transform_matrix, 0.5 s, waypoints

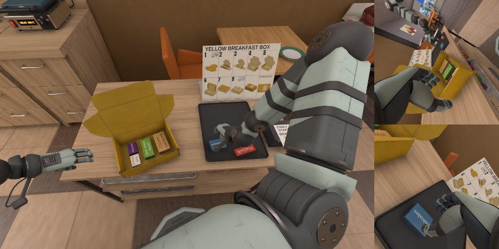R 370 -310 820, 0 0 -100, 98 -20 0, 47, tips 13 10 105, 18 69 105, 3 69 106, -11 70 102. L 450 219 913, 26 -16 -95, 0 99 -17, 48, tips 13 -9 105, 18 -69 105, 3 -70 105, -10 -70 102. Base. Head -25 55. Camera 119 -31 1430, 52 -24 -82, -42 -91 0
right matrix: 0.201 0.980 -0.001 0.370 0.980 -0.201 0.004 -0.310 0.004 -0.002 -1.000 0.820; gripper: 0.047; thumb: 0.013 0.010 0.105; index: 0.018 0.069 0.105; middle: 0.003 0.069 0.106; ring: -0.011 0.070 0.102
left matrix: -0.966 -0.002 0.259 0.450 -0.046 0.985 -0.164 0.219 -0.255 -0.170 -0.952 0.913; gripper: 0.048; thumb: 0.013 -0.009 0.105; index: 0.018 -0.069 0.105; middle: 0.003 -0.070 0.105; ring: -0.010 -0.070 0.102
base: 0.000 0.000 0.000
head: -0.435 0.960

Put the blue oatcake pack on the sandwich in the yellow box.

right matrix: 0.199 0.980 -0.002 0.374 0.980 -0.199 0.004 -0.309 0.003 -0.003 -1.000 0.761; gripper: 0.066; thumb: 0.013 0.001 0.105; index: 0.018 0.079 0.105; middle: 0.003 0.079 0.106; ring: -0.011 0.079 0.102
left matrix: -0.966 -0.002 0.259 0.450 -0.046 0.985 -0.165 0.220 -0.255 -0.171 -0.952 0.913; thumb: 0.013 -0.008 0.105; index: 0.018 -0.070 0.105
